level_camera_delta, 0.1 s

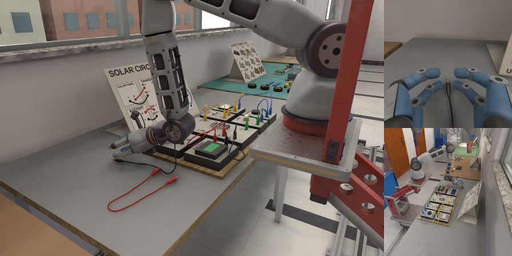R -245 398 823, -82 43 38, 42 0 91, 22, tips 18 -20 131, 18 18 128, -18 18 146, -18 -18 146. Base. Camera 451, 0 37 93, 100 1 0

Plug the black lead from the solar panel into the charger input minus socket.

R500505499501499501501t500499500i500499500m500501500r500500500 B500500500
